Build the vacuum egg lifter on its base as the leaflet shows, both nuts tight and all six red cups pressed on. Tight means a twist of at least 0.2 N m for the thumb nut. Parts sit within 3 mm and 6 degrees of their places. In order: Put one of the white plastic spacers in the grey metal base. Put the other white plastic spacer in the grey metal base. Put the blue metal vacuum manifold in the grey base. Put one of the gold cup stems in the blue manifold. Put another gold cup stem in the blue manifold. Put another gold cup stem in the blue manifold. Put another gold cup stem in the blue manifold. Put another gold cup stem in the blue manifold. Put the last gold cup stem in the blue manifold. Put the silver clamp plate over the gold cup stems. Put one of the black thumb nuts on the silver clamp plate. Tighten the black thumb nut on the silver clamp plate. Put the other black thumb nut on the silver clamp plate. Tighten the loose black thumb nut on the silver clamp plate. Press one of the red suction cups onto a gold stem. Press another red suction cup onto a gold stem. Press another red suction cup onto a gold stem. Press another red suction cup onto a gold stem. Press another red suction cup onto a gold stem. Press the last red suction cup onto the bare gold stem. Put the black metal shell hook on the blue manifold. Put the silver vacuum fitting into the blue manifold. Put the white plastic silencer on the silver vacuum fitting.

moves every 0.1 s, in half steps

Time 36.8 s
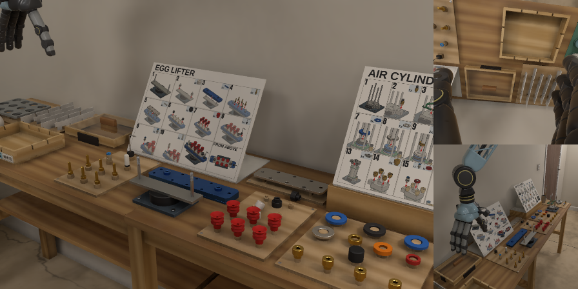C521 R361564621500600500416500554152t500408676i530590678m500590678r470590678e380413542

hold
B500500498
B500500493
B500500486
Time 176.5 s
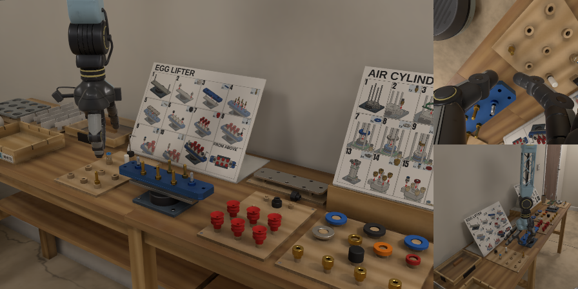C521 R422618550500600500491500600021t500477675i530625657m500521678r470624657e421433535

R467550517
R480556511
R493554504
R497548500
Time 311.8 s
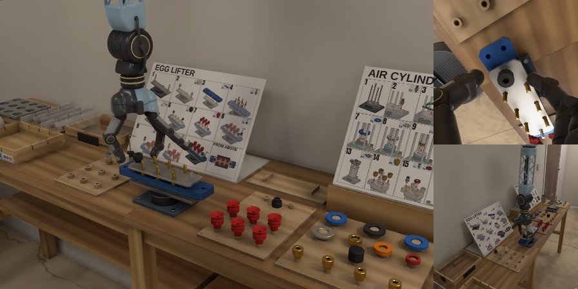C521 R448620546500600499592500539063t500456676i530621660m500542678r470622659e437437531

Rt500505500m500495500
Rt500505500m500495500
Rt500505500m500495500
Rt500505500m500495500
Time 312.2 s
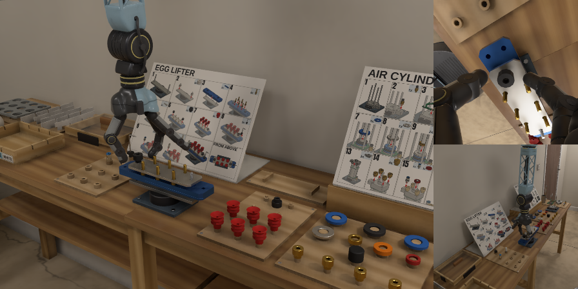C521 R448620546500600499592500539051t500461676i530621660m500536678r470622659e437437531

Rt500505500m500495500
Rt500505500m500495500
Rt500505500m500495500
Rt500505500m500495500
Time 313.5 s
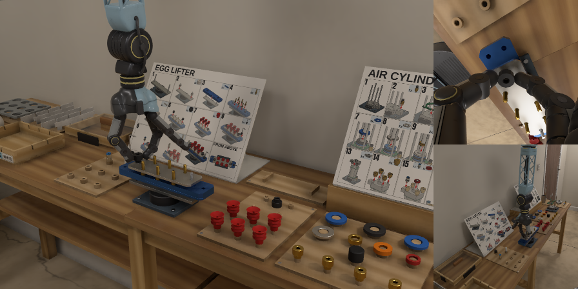C521 R448620546500600499592500539022t500477676i530620661m500522678r470621660e437437531

Rt500512495i500495504m500479492r500494505
Ri500494505r500493506
Ri500495504r500494504
Ri500496503m500480493r500495503
Rr500495503
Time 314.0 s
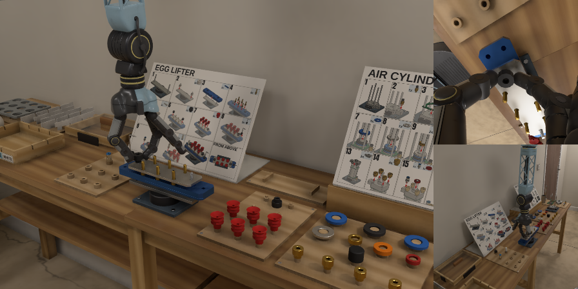C521 R448621546500600499592500539020t500477675i530611668m500521678r470610669e437437531

Ri500497502r500493505
Rr500492505
Rm500480492r500496502
Ri500499500r500501499
Ri500499501r500499500
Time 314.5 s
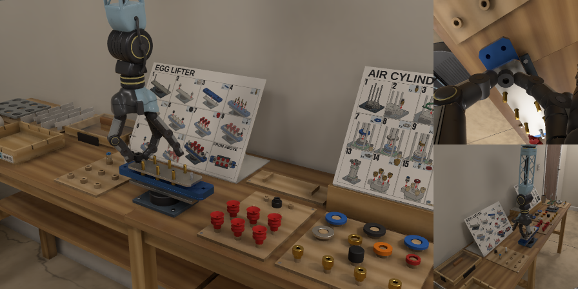C521 R448620546500600499592500539020t500477675i530607671m500521678r470604672e437437531

Ri500497502r500497502
hold
Ri500499501r500497501
Rr500499500
Ri500502499r500499500
Rr500497501
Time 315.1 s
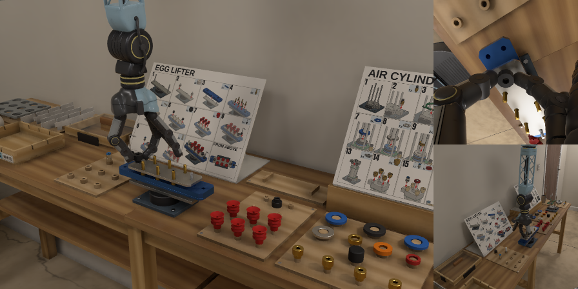C521 R448620546500600499592500539020t500477675i530606671m500521678r470599675e437437531

hold
Rr500497501
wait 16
R501498499500504500500
R501498499500512500500
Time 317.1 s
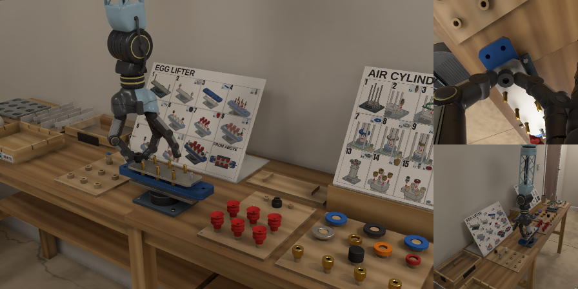C521 R449620546500600499593500537020t500477676i530607671m500521678r470595676e437437531

R500498500500520500500
R500498500500522500500
R500498500500522500500
R500498500500522500500
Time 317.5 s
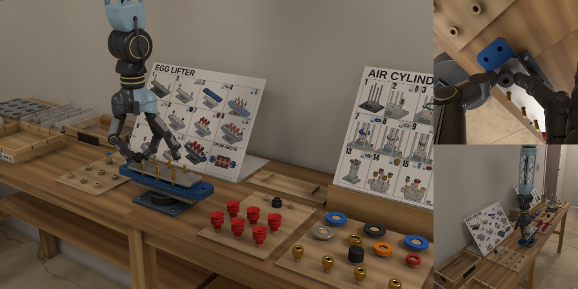C521 R449620546500600499598500521020t500477676i530607671m500521678r470595676e437437531

R500498500500522500500
R500498500500522500500
R500498500500522500500
R501498499500522500500
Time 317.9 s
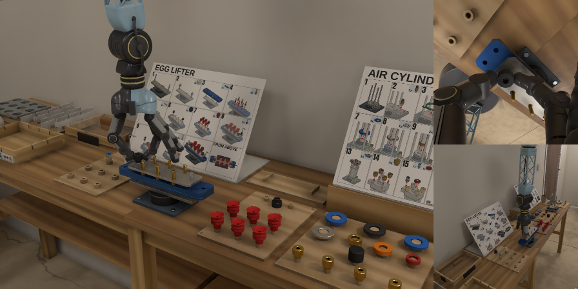C521 R449620546500600499600500505020t500477676i530607671m500521678r470595676e436437532

R501498499500522500500
R500500500500520500500
R500500500500520500500
R500498500500522500500
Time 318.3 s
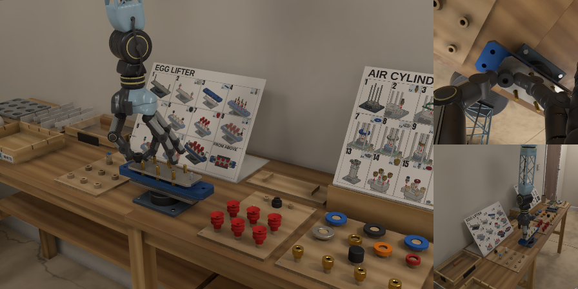C521 R449620546500600499599500489020t500477676i530607671m500520678r470597675e435437532

R500498500501522501500
R500500500500492500500
hold
hold
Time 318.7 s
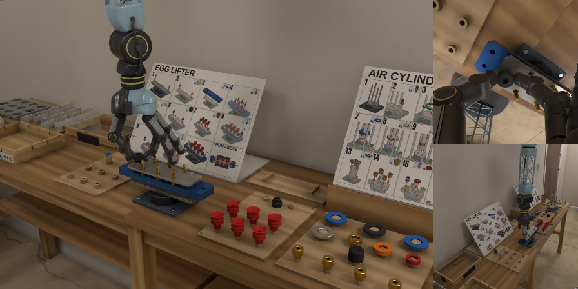C521 R449621546500600499600500490020t500477676i530607671m500520678r470596675e435437532

hold
hold
Rt500507498m500489497
Rt500501500m500499500r500499500
Rt500499500m500501500r500500501
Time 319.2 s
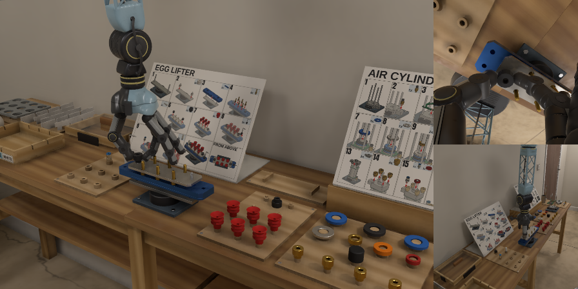C521 R449620546500600499600500490022t500476676i530607671m500521678r470597675e435437532

Rr500500501
Rt500499500r500499500
Rm500501500
Rt500496500m500504500r500501499
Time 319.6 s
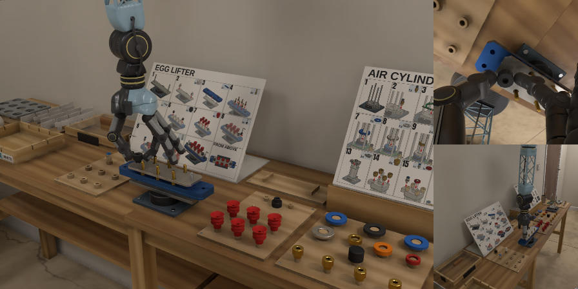C521 R449620546500600499600500490025t500474676i530607671m500522678r470597675e435437532

Rt500491500i500508494m500510500r500511494
Rt500488499m500515499r500514492
Rt500488499i500509493m500519499r500521486
Rt500488500i500510491m500523500r500517488
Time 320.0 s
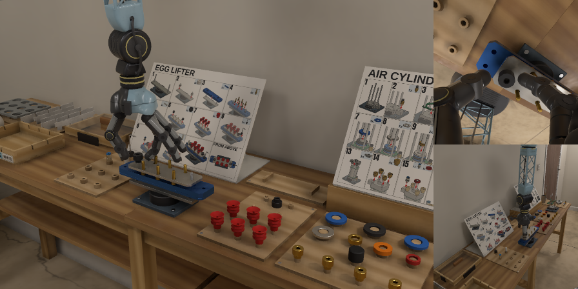C521 R448620546500600499600500491043t500464675i530615665m500530676r470612667e435437532

Rt500489500i500509492m500526500r500512491
Rt500489500m500530500
Rt500493500m500530500r500503498
Ri500502499m500530500
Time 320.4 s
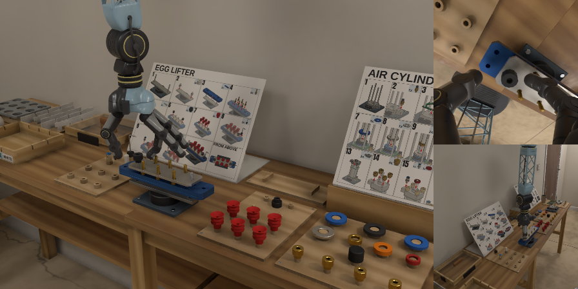C521 R447620547501600499600499491064t500452676i530623658m500539675r470624657e433437532

Rm500530501
Rm500531501
Rm500532501
Rm500533501
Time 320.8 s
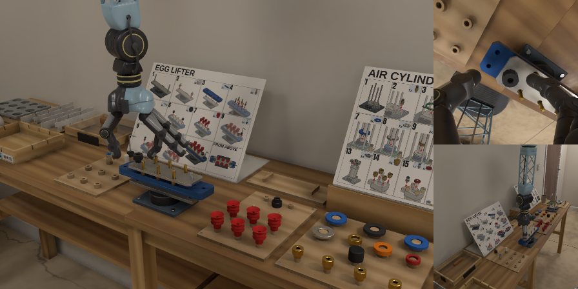C521 R447620547501600499600499491067t500451676i530625657m500542676r470625657e433437533

Rm500534501
Rm500535500
Rm500535500
Rm500536500
hold
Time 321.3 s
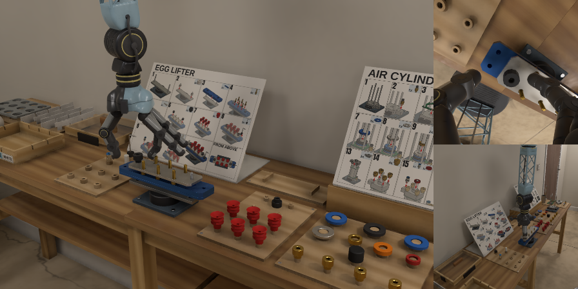C521 R446619547501600499600499491069t500451676i530625657m500544678r470625657e432436533

Rm500537499
Rm500538498
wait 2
Rm500539497
hold
Rm500540497
hold
Rt500503500m500509501
Rt500507500m500498500
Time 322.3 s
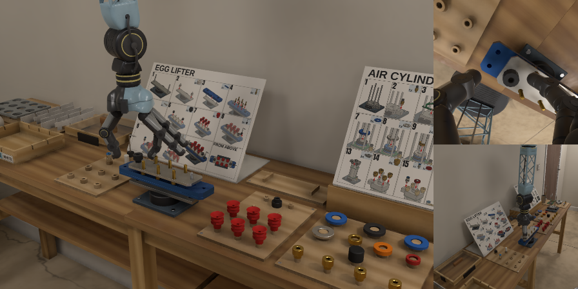C521 R447619547502600499600498491066t500452676i530625657m500541678r470625657e432436533

Rt500510500m500496500
Rt500505500m500497501
Rt500505500
Rt500501500m500502501
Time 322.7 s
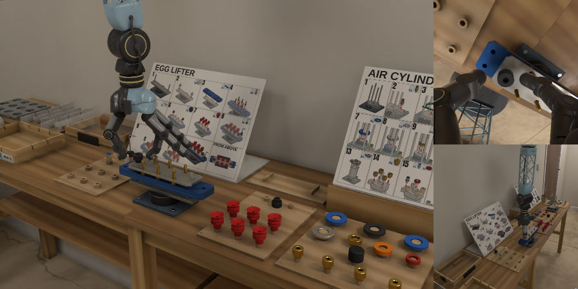C521 R448620546501600499600499491048t500459676i530625657m500531677r470625657e434437532

R501504499t500505499i500498502m500498500r500498501
Rt500503500i500499500m500505501r500500499
Ri500500499m500507502r500501499
R504502499i500502498m500509502
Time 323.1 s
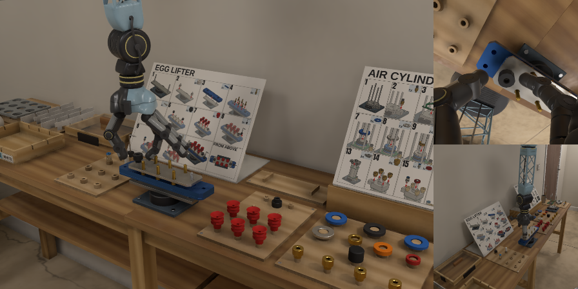C521 R448620546501600499600499491045t500462676i530620661m500531677r470625657e434437532

Ri500505496m500509502
Rt500502500i500504496m500501501
Rt500506500m500498501
Rt500505500i500501499m500497501
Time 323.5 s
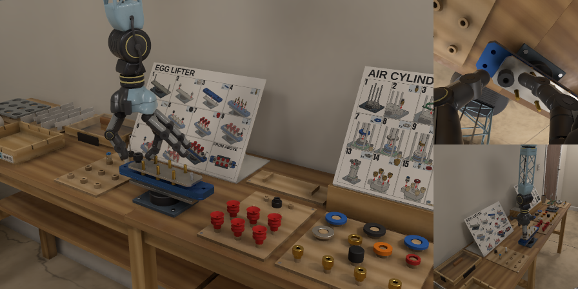C521 R449620546501600499600499491040t500465676i530624657m500528677r470625657e434437532

Rt500505500m500497501
Rt500504500
Rt500504500
Rt500502500i500499501m500497500r500499501
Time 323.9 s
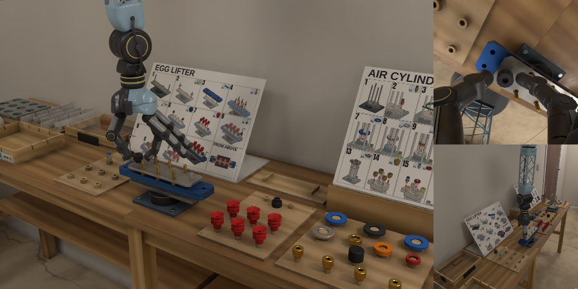C521 R449620546500600499600499490032t500469676i530625657m500525678r470625657e435437532

Rt500505499i500494505m500492498r500493506
Rt500502500i500500499m500502500r500500499
Ri500502498r500502498
Rm500506501
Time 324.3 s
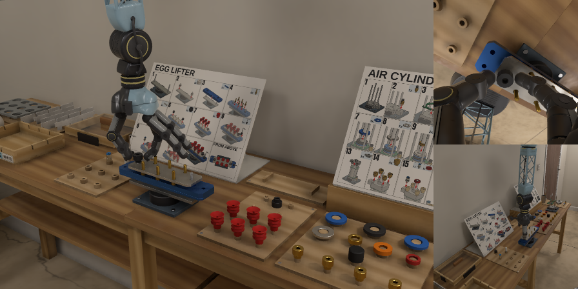C521 R449620546500600499600500490029t500472675i530624657m500524677r470624657e435437532

Rm500504501
Rm500503501
Rm500503501
R500502500500496500500
R501502499500486500500m500503501
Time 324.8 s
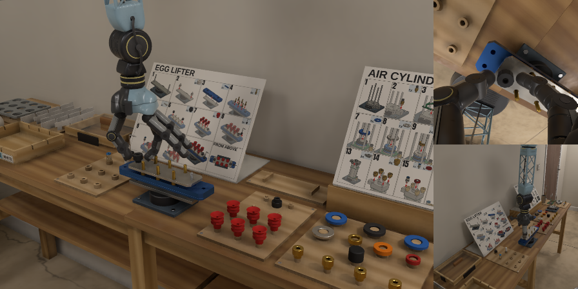C521 R449620546500600499600499492030t500472675i530625656m500526678r470625656e435437532

R501502499500474500500
R501502499500460500500
R500502500500448500500
R500500500500438500500
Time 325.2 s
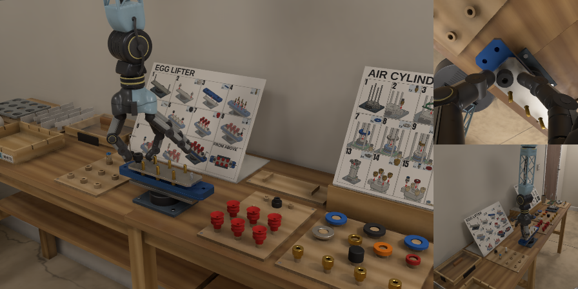C521 R449621546501600499598499519032t500472675i530625656m500528679r470625656e436437532

R500498500500432500500m500499500
R500498500500430500500
R500500500499432501500m500498499
R500500500499432501500
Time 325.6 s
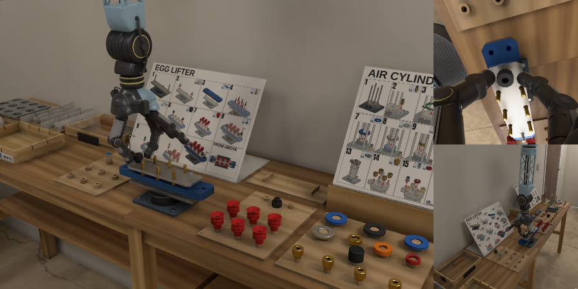C521 R449621546501600499576500565032t500472675i530625656m500527678r470625656e438437531

R500500500500432500500
R499500499501430501500
R499500499500434500500
R501500499500442500500
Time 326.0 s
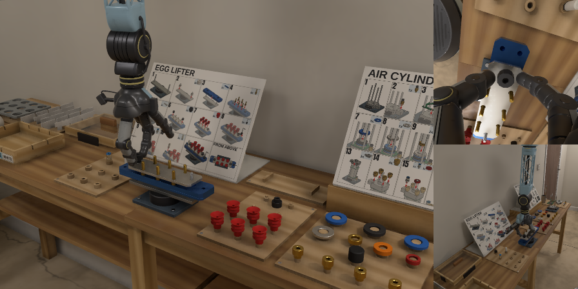C521 R449621546501600500533500594031t500472675i530625656m500526678r470625656e440437530

R500500500500454500500
R501500499500468500500
R501498499500480500500
hold
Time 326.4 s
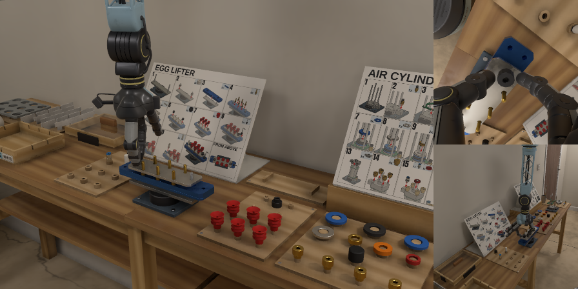C521 R449621546501600500507500600031t500472675i530625656m500526678r470625656e441437529

hold
hold
hold
R499500501500500503500
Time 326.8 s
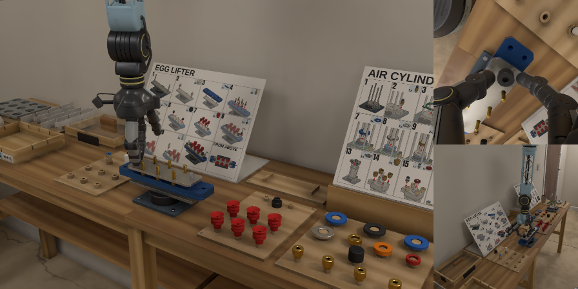C521 R449620546501600500507500600031t500472675i530625656m500526678r470625656e441437529

hold
hold
hold
R500500500t500503500m500497500
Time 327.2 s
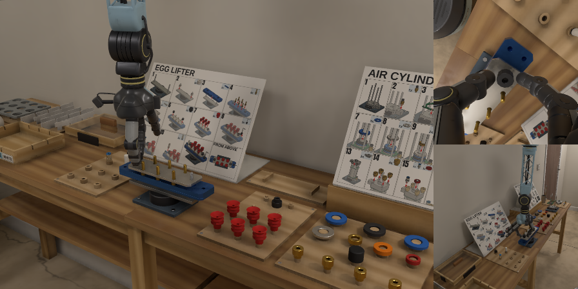C521 R448620546500600500507500600030t500472675i530625656m500526678r470625656e442437529

Rt500504500m500496500
Rm500496500
Rt500504500m500496500
Rt500499500m500496500
Rt500501499i500499501m500498499r500499501
Rt500506498i500495504m500491497r500495504
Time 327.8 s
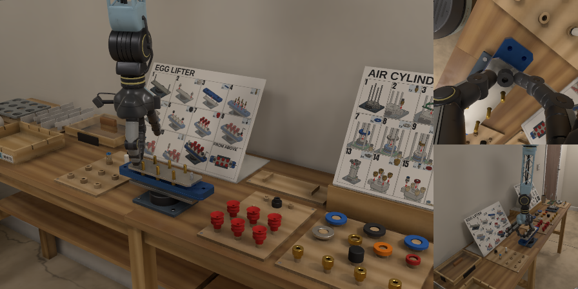C521 R449620546500600500507500600024t500475676i530625657m500522678r470625657e443437529

Rt500511497i500493506m500486495r500493506
R500500500500504500500t500511497i500492506m500484494r500492506
R500500500500514500500t500511497i500492506m500484494r500492506
R500500500500526500500i500492506r500492506
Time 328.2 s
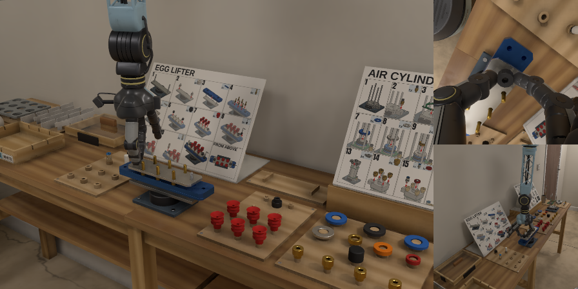C521 R449621546500600500511500599021t500477675i530616664m500520677r470616664e442437529

R500500500500536500500i500492505r500492505
R500500500500542500500i500492505r500492505
R500500500500546500500i500492505r500492505
R500500500500550500500i500492505r500492505
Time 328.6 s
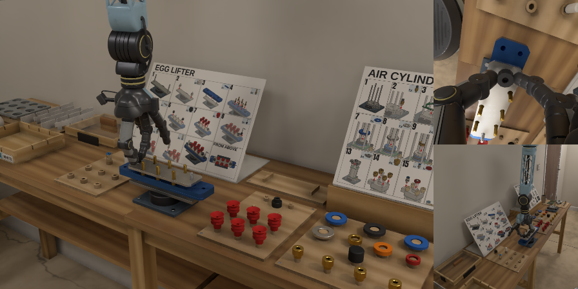C521 R449621546500600500540500592020t500477675i530606670m500520677r470606670e442437529

R500500500500550500500i500492504r500492504
R500500500500550500500t500511496i500491504r500491504
R500500500500550500500
R500500500500548500500
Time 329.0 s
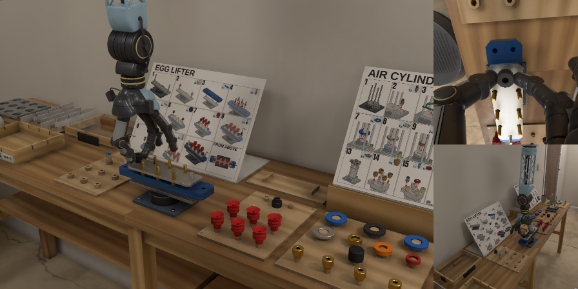C521 R449621546500600500571500570020t500477675i530596675m500521677r470596675e440437530

R500500500500546500500
R500500500500544500500
R500500500500538500500
R500498500500530500500
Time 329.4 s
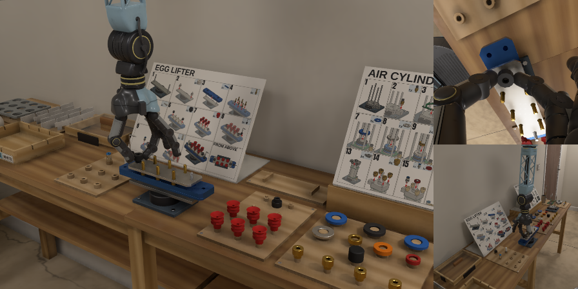C521 R449621546500600500590500544020t500477675i530595675m500521677r470595676e439437530

R500498500500522500500
R500500500500514500500
R500498500500506500500
hold
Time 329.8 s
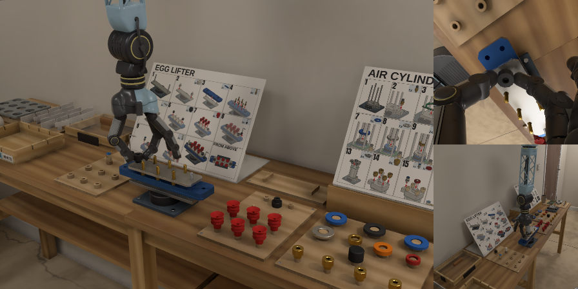C521 R449621546500600500594500533020t500477675i530595675m500521678r470595676e439437530

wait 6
Rt500505498m500492497
Rt500501500m500499500
Rt500499500m500501500
R500498500
Rt500499500m500501500
Rt500499500i500502499m500501500r500502499
Rt500497500m500503500
hold
Ri500507497r500507497
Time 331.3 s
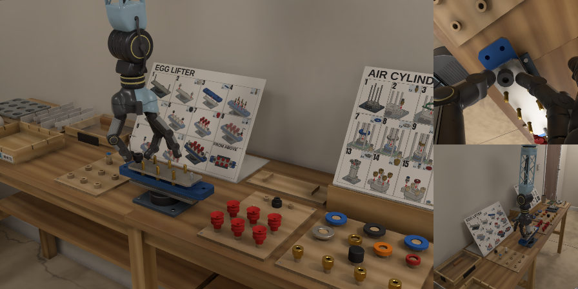C521 R449620546500600500594500533029t500472676i530597675m500525678r470597675e439437530

Ri500514492r500514492
R500500500500494500500t500499500i500516490m500501500r500516490
R500498500500484500500i500515491r500515490
R500498500500468500500i500510493m500501500r500510493
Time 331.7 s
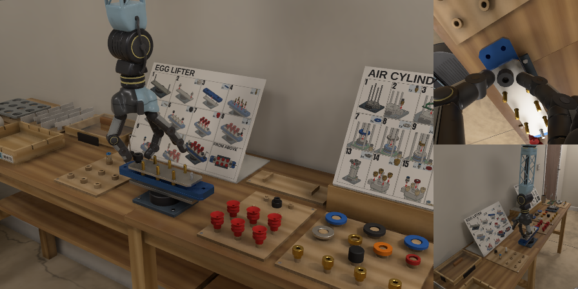C521 R449620546500600500591500541031t500472676i530616664m500526678r470615664e439437530

R500500500500450500500i500508494r500507495
R500500500500438500500i500507494r500505496
R500500500500434500500r500504497
R500500500500432500500r500504498
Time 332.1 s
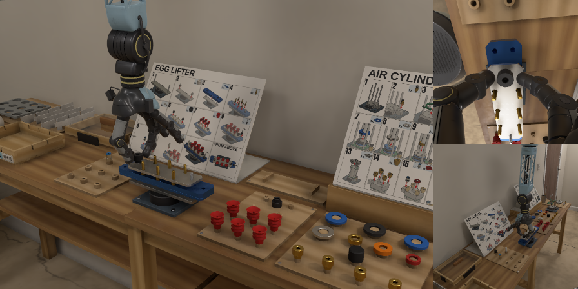C521 R448620546500600500563500577032t500471676i530623658m500527678r470622659e440437530

R501500499500432500500i500502499r500503498
R501500499500436500500r500502498
R500500500500440500500r500501499
R499500501500450500500
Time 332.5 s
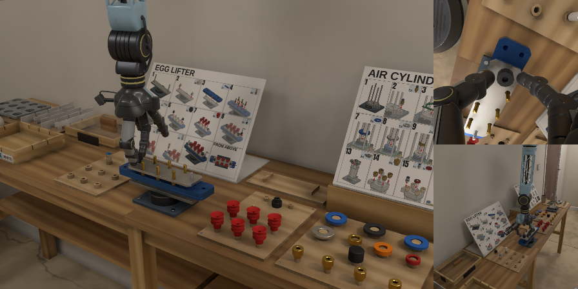C521 R449620546500600500521500598032t500471676i530625657m500527678r470624657e442437529

R500500500500462500500
R500500500500476500500
hold
hold
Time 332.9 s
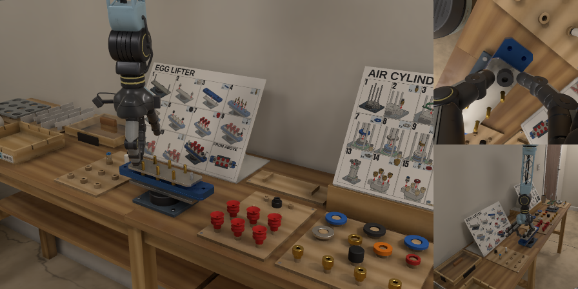C521 R448620546500600500506500600032t500471676i530625657m500527678r470625657e442437529

Rt500502500m500498500
Rt500505500m500495500
Rm500495500
Rt500505500m500495500
Rt500505500m500495500
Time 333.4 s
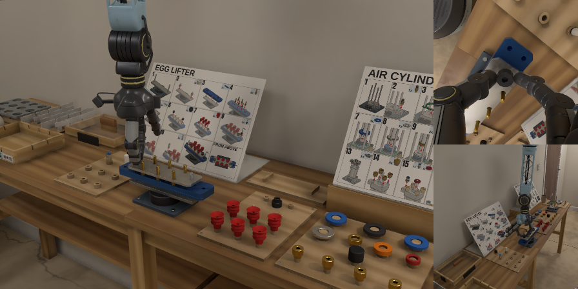C521 R448620546500600500507500600023t500475676i530625657m500522678r470625657e442437529

Rt500499500m500495500
Rt500503499m500496499
Rt500507497i500497503m500490496r500495504
Rt500512496i500493506m500485494r500493506
Rt500513495i500492507m500484493r500492506
